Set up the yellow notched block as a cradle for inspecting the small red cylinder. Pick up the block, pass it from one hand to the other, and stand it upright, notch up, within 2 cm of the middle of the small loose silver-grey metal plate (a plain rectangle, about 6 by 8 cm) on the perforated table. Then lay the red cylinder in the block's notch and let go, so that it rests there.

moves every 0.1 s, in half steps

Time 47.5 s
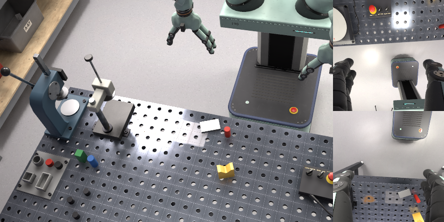C555 R471811539500600500594500465152t500408677i515590678m485590678e483709621 L587793461500600500406500535152t500592677i515409678m485409678e629718539

hold
R501500497500502500500t500504500i500497500m500497500 L496502498498502501500t500496500i500504500m500504500
R501502494501504497500t500507500i500493500m500493500 L487508494496504505500t500493500i500508500m500508500
R500504488501508494500t500510500i500490500m500490500 L472518489492508510500t500490500i500510500m500510500
R499504479501512490500t500510500i500490500m500490500 L458530482486514516500t500490500i500510500m500510500
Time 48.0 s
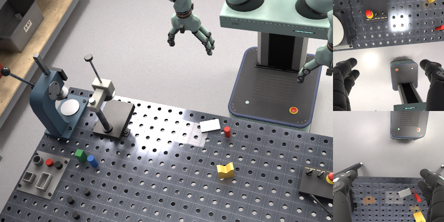C555 R471811537503600501592498461141t500417677i515581679m485581679e483709619 L583796459495600496408497539141t500583677i515419678m485419678e629718539

R500506469503516486500t500509499i500490499m500490499 L444538474482518521500t500491500i500510500m500510500
R499508465504520483500t500507499i500490499m500490499 L437544471481520522500t500493500i500510500m500510500
R500510462503524482500t500506500i500490500m500490500 L433546469480522524500t500494500i500510500m500510500
R500510462503524482500t500506500i500490500m500490500 L431546470478522526500t500494500i500511500m500511500
R500510462504524481500t500507500i500489500m500489500 L434546471477522527500t500493500i500511500m500511500
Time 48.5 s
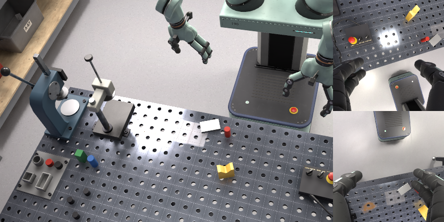C555 R472814528518598502582486444113t500429677i515565678m485565678e479713608 L566808451474595482419488557113t500571677i515435678m485435678e631720536

R499510461504524481500t500508500i500488500m500488500 L434548471477522527500t500493500i500511500m500511500
R499510461503524482500t500508500i500488500m500488500 L431548470477522527500t500492500i500511500m500511500
R499510461503526482500t500508500i500489500m500489500 L431548470478522528500t500492500i500511500m500511500
R500510462503526482500t500508500i500489500m500489500 L431548470479522527500t500491500i500511500m500511500
R499512461503524482500t500509500i500489500m500489500 L435546468478522526500t500491500i500512500m500512500
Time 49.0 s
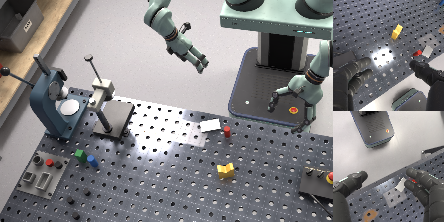C555 R472816517534594499564476427084t500441677i515548678m485548678e475720598 L547820443450582474435484574085t500559677i515452678m485452678e634728527

R499512461502524480500t500509500i500489500m500489500 L435548468477522527500t500491500i500511500m500511500
R500510462502524480500t500509500i500495500m500495500 L435548468478522528500t500491500i500505500m500505500
R500510462503524482500t500510500i500496500m500496500 L434550466479522527500t500491500i500504500m500504500
R502510461503524482500t500510500 L433548464478522526500t500490500
R503512463503524482500t500502500i500497500m500497500 L432548467477520527500t500500499
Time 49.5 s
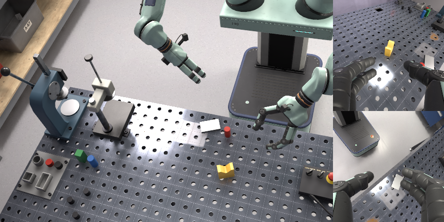C555 R472819507549587493542470414061t500456677i515539678m485539678e470727590 L529832434428564472455488588062t500545677i515461678m485461678e639750511

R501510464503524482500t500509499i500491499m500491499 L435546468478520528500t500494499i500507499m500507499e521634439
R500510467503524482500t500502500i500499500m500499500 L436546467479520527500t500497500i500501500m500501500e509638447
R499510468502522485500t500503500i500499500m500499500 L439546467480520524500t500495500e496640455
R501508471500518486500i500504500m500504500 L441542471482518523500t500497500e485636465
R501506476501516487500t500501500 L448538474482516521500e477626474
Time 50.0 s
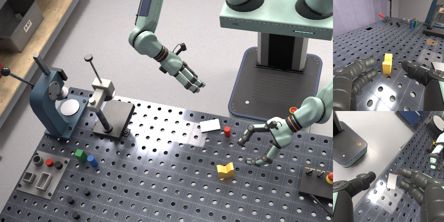C555 R473821498559579485520468408055t500459676i515537678m485537678e466734585 L512843427413543478473495596056t500541677i515462678m485462678e638783498

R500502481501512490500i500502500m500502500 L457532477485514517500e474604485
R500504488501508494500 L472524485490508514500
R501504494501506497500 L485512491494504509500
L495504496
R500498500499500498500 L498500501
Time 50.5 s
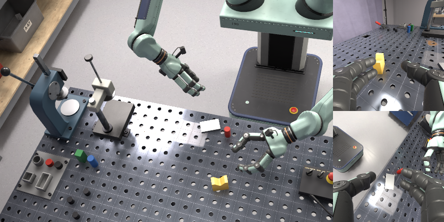C555 R473822496561577482513468406056t500460677i515538678m485538678e465736583 L507847424408535480479500598056t500540677i515462678m485462678e634799496

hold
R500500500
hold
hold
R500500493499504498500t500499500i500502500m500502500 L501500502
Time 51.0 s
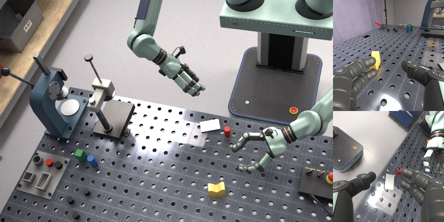C555 R473822496562577482513467406056t500460677i515538678m485538678e465736583 L507847424408535480479500598056t500540677i515462678m485462678e634799496

R502502485498508497500t500495500i500505500m500505500 L504500502502500499500
R503506472498516494500t500492500i500508500m500508500 L507498503501498497500
R505508459498524489500t500490500i500510500m500510500 L508496505501498497500
R506510449499530487500t500489500i500511500m500511500 L510494508502496496500
R507512444498534485500 L513492509503496493500
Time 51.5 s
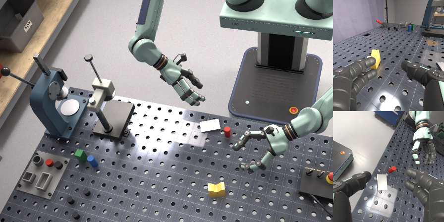C555 R474823485563571470493466406080t500448677i515550678m485550678e464738581 L509846425410537478477499597056t500540677i515462678m485462678e636796496

R509512443496536486500t500496500 L515488509502494492500
R507514444496536486500 L517490513504494491500
R508514441495536484500 L520488516504492491500
R507516439495536484500 L524486516504492491500
R508516441496536486500 L524486516504492488500
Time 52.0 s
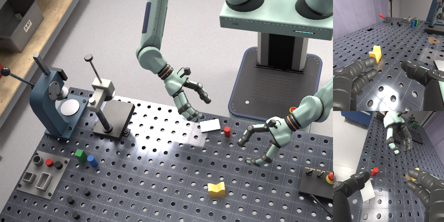C555 R476827469559562448460467415085t500445677i515553678m485553678e464741578 L514843429415545474470499595056t500540677i515462678m485462678e639783498

R510516441496534486500 L524486516504490488500
R510518441495534484500 L525484517504490488500
R509518443495536484500e505510485 L525484517504492488500
R510518441496536486500e504510483 L525484517504492488500
R511518439494536487500e501516483 L525486517504490488500
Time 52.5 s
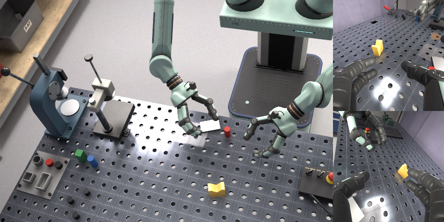C555 R478831453549553430432472432085t500445677i515553678m485553678e464745574 L521839433422554468462499592056t500540677i515462678m485462678e639765503

R509520440496536486500e497524483 L525486517504490488500
R510522441496536486500e494528483 L522486517504492488500
R511520439496536486500 L524486516504492488500
R510522441496536486500 L523486514505492490500
R507520451497530488500e478544488 L517490513504492491500
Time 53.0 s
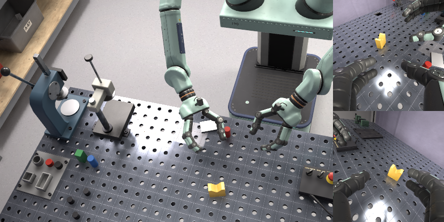C555 R480837437531545416412481457085t500445677i515553678m485553678e463753568 L528836437430562465454500589056t500540677i515462678m485462678e635749510

R507516462496524490500e491534486 L514492510505494492500
R505514466497520492500e516516476 L510492508503496493500
R510514463497520492500e545504462 L511494507501496494500
R510514456496524490500e571498451 L511494507501496494500
R509520454498528489500e587500443 L511496507503496493500
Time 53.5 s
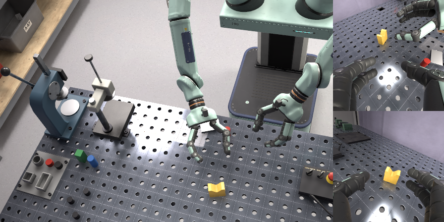C555 R482841427518542411404489475085t500445677i515553678m485553678e469758561 L531835439435566463451500587056t500540677i515462678m485462678e632742515

R506518446497530488500e595506440 L509492506501496494500
R509520443495532489500e596518439 L510494508501496494500
R508520445496532490500 L510494508502496496500
R509516454497528492500 L508494505502498496500
R506510468498520494500 L507496503
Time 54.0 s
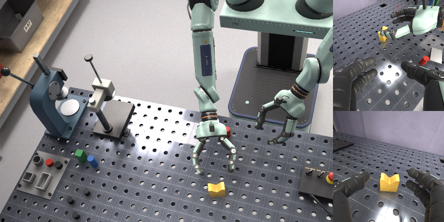C555 R484846414500539408400499499085t500445677i515553678m485553678e490763548 L533833440439569462448501586056t500540677i515462678m485462678e629737519

R504506481498512497500
R501502490499508498500
hold
R502500499 L501500502500498500500
hold
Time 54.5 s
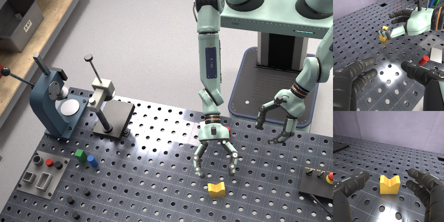C555 R484847412497538408400500504085t500445677i515553678m485553678e495764545 L533833441439570462448501585056t500540677i515462678m485462678e629736519

hold
R496500498500496500500
R492506495500492500500
R487526491500492500500
R490548488500494500500t500502500i500498500m500498500
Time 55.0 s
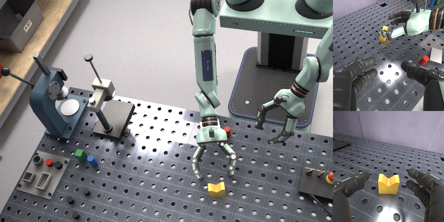C555 R483849411500538408400500500085t500445677i515553678m485553678e491768545 L533833441439570462448501585056t500540677i515462678m485462678e628736519

R495564484499496498500t500503500
R498566482t500501500
R498554482t500501500e494564487
R501536478t500506500i500495500m500495500e496554490
R498520482t500501500i500498500m500498500
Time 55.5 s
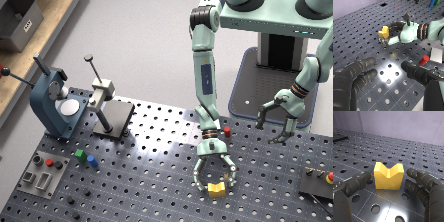C555 R482864406502538408400501498077t500450677i515549678m485549678e488784542 L533833441439570462448501585056t500540677i515462678m485462678e628736520

R501510487t500504500i500496500m500496500
Rt500505500i500495500m500495500 L500500500
Rt500505500
R499498498t500505500i500495500m500495500
Rt500505500i500495500m500495500
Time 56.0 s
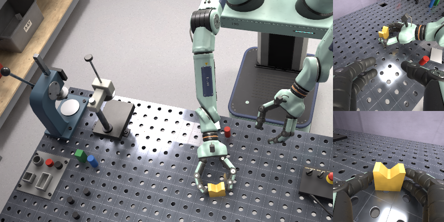C555 R482865404502538408400500498065t500456677i515544678m485544678e488787541 L533833441439570462448501585056t500540677i515462678m485462678e628736520

Rt500505500i500495500m500495500
Rt500505500i500495500m500495500
Rt500505500i500495500m500495500
Rt500501500i500500501m500500501
Rt500507498i500496499m500496499
R501494502t500514497i500490498m500490498 L497500502
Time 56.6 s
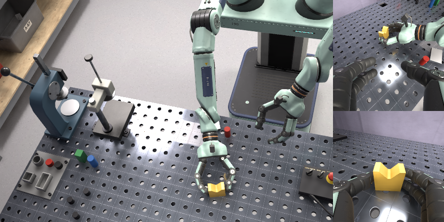C555 R482865404502538408400500498057t500460677i515540678m485540678e488787541 L533833441439570462448501585056t500540677i515462678m485462678e628736520

R501482502t500518496i500485497m500485497 L488498507501500497500
R499460506498498501500t500517496i500486497 L474498519501498494500
R495440515498496501500t500518496i500485497m500485497 L455498533503494493500
R488440534498490501500 L442500543504492491500
R483458556498482501500e426446544 L436498545504492491500e406470543
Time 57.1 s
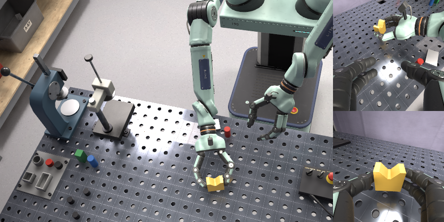C555 R481854408505537407400499495054t500462676i515539678m485539678e485777544 L525833446443573462445501584056t500540677i515462678m485462678e616731524

R476478574497478502500e408460556 L436498545503492489500e408476546
R476488582496476500500e405472560 L434498546503492489500e408480549
R477494583496472500500e411484561 L432498550503490489500e407484554
R476496589496470500500 L428496550503490489500
R473498595496470500500 L424498552504490488500
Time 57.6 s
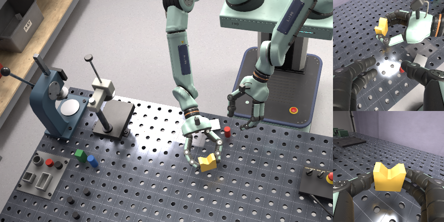C555 R475850428523534409403497475054t500462676i515539678m485539678e464769559 L508833459453579460439504579056t500540677i515462678m485462678e593727537

R473498600493468500500 L421496555504490488500
R473498604493466500500 L420496557503490489500
R475498606496466500500 L419498558503490489500
R473498604496466500500 L418498557504490488500
R472500603494466502500 L419498556504490488500
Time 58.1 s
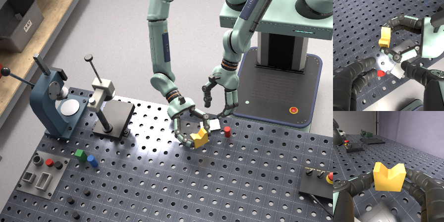C555 R469849455546530417414494450054t500462676i515539678m485539678e450765574 L487832473465584460433507574056t500540677i515462678m485462678e568730555

R470500602494468502500 L423498554504490488500
R473500593496470500500 L431498548503492489500
R478500578496474500500 L443496541502494492500
R484500557497480499500 L457498529501494494500
R488502538497486499500 L473498517
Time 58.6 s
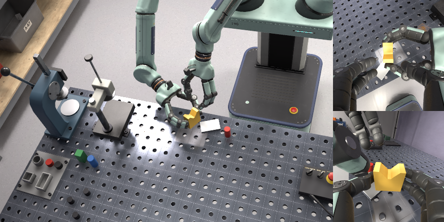C555 R463849477564527428427490432054t500462676i515539678m485539678e443765584 L471832485475588460429512569056t500540677i515462678m485462678e553740565

R494500520499490498500 L485500510
L497500502502500499500
R501500502500498500500
L502500499500500500500
hold
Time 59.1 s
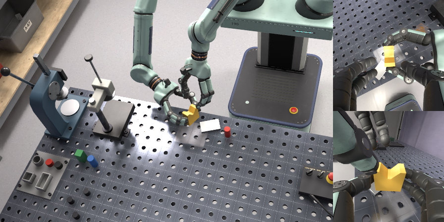C555 R462849480567527430430490429054t500462676i515539678m485539678e442766584 L469832486476589460429512569056t500540677i515462678m485462678e552741566

hold
L497508495t500498500i500501500m500501500
L494522490t500497499i500503499m500503499
L489542483t500499500i500502500m500502500
L486552478t500497500i500504500m500504500
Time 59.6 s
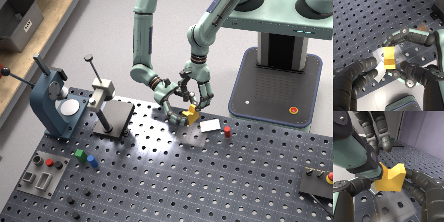C555 R462849480567527430430490429054t500462676i515539678m485539678e442766584 L468836484476589460429512569052t500538676i515464678m485464678e550745564

L485554476t500497500
L486546478t500491499i500506499m500506499
L491532486t500499500i500502500m500502500
L495518492t500497500i500504500m500504500
L498508497498502501500t500497501i500504501m500504501
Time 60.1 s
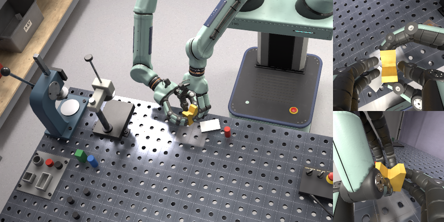C555 R462849480567527430430490429054t500462676i515539678m485539678e442766584 L465847480476589460429512569042t500533676i515469678m485469678e546753559

Li500505500m500505500
Lt500496500i500505500m500505500
Lt500495500i500506500m500506500
Lt500495500i500505500m500505500
Lt500495500i500505500m500505500
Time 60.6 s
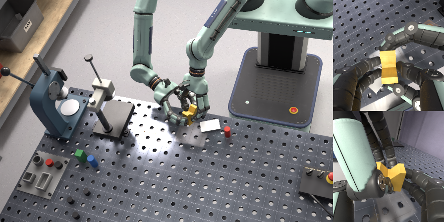C555 R462849480567527430430490429054t500462676i515539678m485539678e442766584 L464847480476588460429512569029t500527677i515476678m485476678e546753559

Lt500499500i500501500m500501500
Lt500493497i500506498m500506498
Lt500486495i500511496m500510496
Rt500509498i500492499m500492499 Lt500482493i500514495m500514495
Rt500501500i500500501m500500501
Rt500499500i500501500m500501500
hold
Rt500500499i500501499m500501499 Li500514495
Rt500499500m500501500
Rt500495500i500505500m500505500
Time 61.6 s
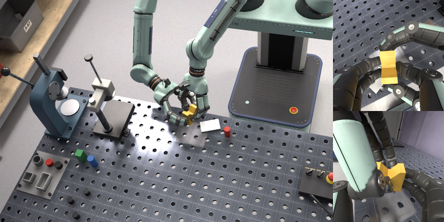C555 R462849480567527430430490429059t500459676i515541678m485541678e442766584 L464847480476588460429512569024t500525676i515478678m485478678e546753559

Rt500494500
Ri500503500m500503500
Rt500498500
R497498502t500497500i500502500m500502500
R491496508t500494500i500506500m500506500
R480492520t500494500i500507500m500507500
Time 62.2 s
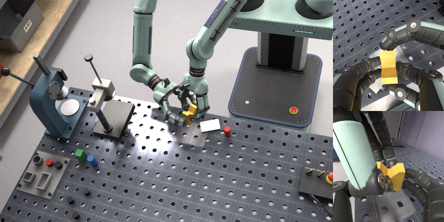C555 R462849480567527430430490429070t500453676i515545678m485545678e441766585 L464847480476588460429512569024t500525676i515478678m485478678e546753559

R466486536i500505500m500505500
R461490555 L501500502500496500500
R471500577 L506500501501492502500
R492518588t500503500i500497500m500497500 L512500500504486502500
R520536584t500505500i500496500m500496500 L522500498507478503500
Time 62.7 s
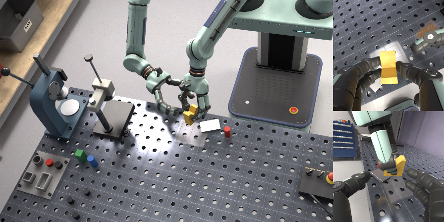C555 R454848496566527430430490430080t500448676i515551678m485551678e437762595 L466847480477589459425511565024t500525676i515478678m485478678e546753560

R539546573t500501500i500499500m500499500 L527502497507470503500
R540542560t500502500i500498500m500498500 L531502497508464502500
R529532546t500500501i500499500m500499500e493504511 L532502499509462504500e498504504
R518520529t500501500 L533502496509462504500e498504501
R511510514 L533504496508462502500e496506500
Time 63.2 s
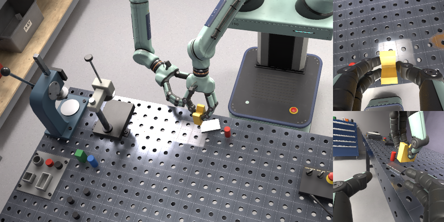C555 R462858510566526430430490430074t500451677i515548678m485548678e435763601 L474848479487591461408504540024t500525676i515478678m485478678e545754562

R504504507 L532502494508462502500e494508502
Rt500499500 L528516496508466502500
R500500500 L524538497507472503500
L515550498504482502500
L506546498
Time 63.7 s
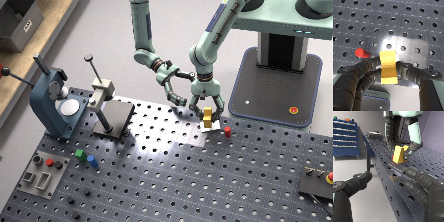C555 R463858511567527430430490429074t500451677i515548678m485548678e435763601 L480855478495593464401500514024t500525676i515478678m485478678e543758561

L502534499
L502520499
L503510501
hold
hold
